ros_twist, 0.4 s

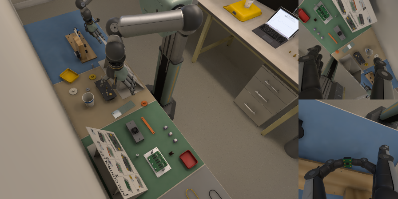R 348 -476 929, -16 1 -99, -37 93 7, 13, tips 0 -18 128, 23 84 143, 0 13 130, -23 85 143. L 559 364 1364, 0 0 -100, 77 -63 0, 126, tips 0 76 145, 23 -74 147, 0 -74 147, -23 -74 147. Base. Camera 801 884 2160, -35 -41 -84, -84 54 8

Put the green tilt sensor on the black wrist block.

right_twist: {linear: {x: 0.017, y: -0.033, z: 0.058}, angular: {x: 0.11, y: 0.27, z: 0.38}}
right_gripper: {position: 0.000}
right_thumb: {thumb_x: 0.000, thumb_y: 0.000, thumb_z: 0.000}
right_index: {index_x: 0.000, index_y: 0.000, index_z: 0.000}
right_middle: {middle_x: 0.000, middle_y: 0.000, middle_z: 0.000}
right_ring: {ring_x: 0.000, ring_y: 0.002, ring_z: -0.003}
left_twist: {linear: {x: 0.000, y: -0.001, z: 0.000}, angular: {x: 0.00, y: 0.00, z: 0.00}}
left_gripper: {position: 0.126}
left_thumb: {thumb_x: 0.000, thumb_y: 0.000, thumb_z: 0.000}
left_index: {index_x: 0.000, index_y: 0.000, index_z: 0.000}
left_middle: {middle_x: 0.000, middle_y: 0.000, middle_z: 0.000}
left_ring: {ring_x: 0.000, ring_y: 0.000, ring_z: 0.000}
cmd_vel: {linear: {x: 0.000, y: 0.000}, angular: {z: 0.000}}
